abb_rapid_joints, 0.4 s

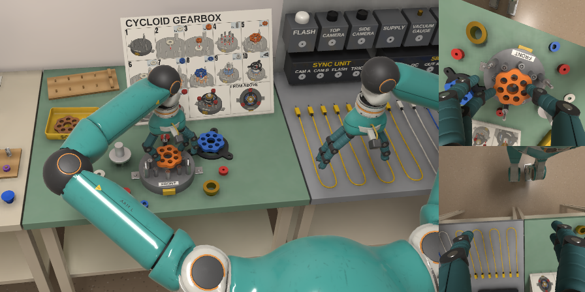R joints 139 66 -47 117 131 -115 7, 346 -136 205, 0 0 -100, 0 100 0, 126, tips 0 -75 146, 12 74 147, -12 74 147. L joints 146 85 -95 103 -67 93 153, 511 269 86, 1 -2 -100, -27 96 -2, 63, tips 0 31 145, 12 -62 147, -12 -35 147. Torso joints 279. Base. Camera -420 301 1081, 68 -12 -72, -13 -99 4
T_ROB_R: MoveAbsJ [138.8,66.4,-47.2,116.9,131.0,-115.3,6.6], vmax, fine, tool0;
T_ROB_R: g_MoveTo 126.1;
T_ROB_R: Set_thumb [0.0,-74.9,145.6];
T_ROB_R: Set_index [11.5,73.6,146.7];
T_ROB_R: Set_middle [-11.5,73.6,146.7];
T_ROB_L: MoveAbsJ [146.0,85.3,-94.9,103.0,-67.3,92.8,152.8], vmax, fine, tool0;
T_ROB_L: g_MoveTo 62.8;
T_ROB_L: Set_thumb [0.0,31.5,144.9];
T_ROB_L: Set_index [11.5,-62.0,147.0];
T_ROB_L: Set_middle [-11.5,-34.9,147.5];
Set_torso [279.4];
Set_base [0.0,0.0,0.0];

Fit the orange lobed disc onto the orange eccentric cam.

T_ROB_L: MoveAbsJ [145.8,85.5,-94.9,103.2,-67.5,92.6,153.2], vmax, fine, tool0;
T_ROB_L: g_MoveTo 47.5;
T_ROB_L: Set_thumb [0.0,21.8,142.4];
T_ROB_L: Set_index [11.5,-62.3,146.9];
T_ROB_L: Set_middle [-11.5,-18.9,144.5];
Set_base [0.1,0.2,0.0];
